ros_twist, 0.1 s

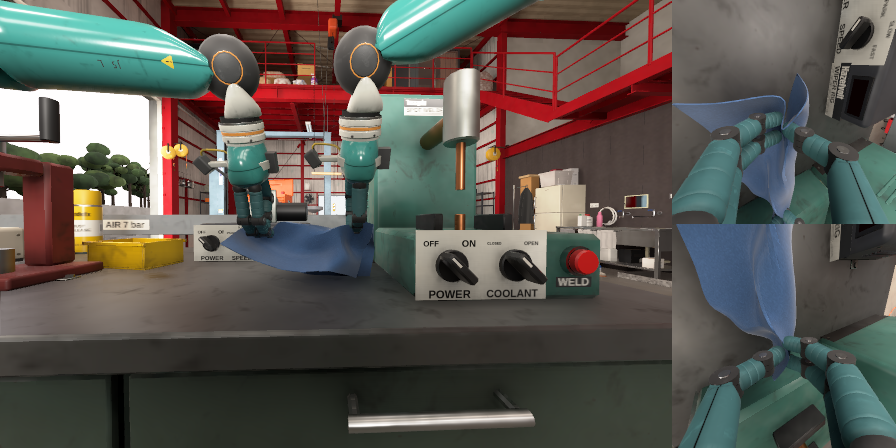R 582 -57 922, 50 -4 -87, 86 -7 50, 0, tips 0 -7 143, 12 6 145, -12 7 145. L 592 109 916, 49 -5 -87, 87 -7 49, 0, tips 0 7 143, 12 -8 146, -12 -9 145. Camera 180 -4 929, 100 -4 -2, -4 -100 0

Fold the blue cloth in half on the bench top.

right_twist: {linear: {x: 0.141, y: -0.014, z: 0.046}, angular: {x: 0.00, y: 0.00, z: 0.00}}
right_gripper: {position: 0.000}
right_thumb: {thumb_x: 0.000, thumb_y: 0.000, thumb_z: 0.000}
right_index: {index_x: 0.000, index_y: 0.000, index_z: 0.000}
right_middle: {middle_x: 0.000, middle_y: 0.000, middle_z: 0.000}
left_twist: {linear: {x: 0.146, y: -0.010, z: 0.056}, angular: {x: -0.01, y: -0.04, z: 0.01}}
left_gripper: {position: 0.000}
left_thumb: {thumb_x: 0.000, thumb_y: 0.000, thumb_z: 0.000}
left_index: {index_x: 0.000, index_y: 0.000, index_z: 0.000}
left_middle: {middle_x: 0.000, middle_y: 0.000, middle_z: 0.000}
